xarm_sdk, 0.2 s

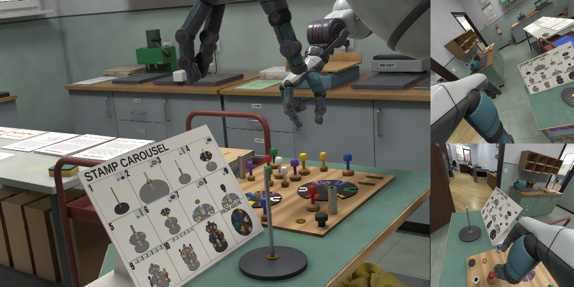R 600 -93 247, -24 29 -93, 81 59 -2, 19, tips 22 31 153, 23 86 154, 8 54 93. L 511 606 487, 0 0 -100, -100 0 0, 119, tips 21 14 152, 30 -130 154, 6 -130 154. Base. Camera 241 1377 590, 38 -89 -25, -93 -37 -10
right.set_servo_cartesian([599.6, -93.1, 247.5, -178.5, -22.2, 125.3])
right.set_gripper_position(133)
right.move_thumb(21.5, 30.8, 153.0)
right.move_index(22.7, 85.6, 154.4)
right.move_middle(8.3, 54.0, 92.8)
left.set_servo_cartesian([511.0, 605.6, 487.0, 179.7, 0.0, -90.0])
left.set_gripper_position(850)
left.move_thumb(21.4, 13.5, 151.9)
left.move_index(29.9, -129.6, 153.6)
left.move_middle(5.8, -130.1, 154.5)
base.move(0.0, 0.0, 0.0)

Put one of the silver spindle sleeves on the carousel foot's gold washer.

right.set_servo_cartesian([596.9, -84.3, 251.7, -178.6, -24.2, 137.3])
right.move_thumb(21.3, 30.9, 152.4)
right.move_index(22.6, 85.7, 154.4)
right.move_middle(7.9, 54.1, 92.5)
left.set_servo_cartesian([511.0, 605.2, 488.7, 179.8, 0.0, -90.0])
base.move(-0.1, 0.0, 0.0)
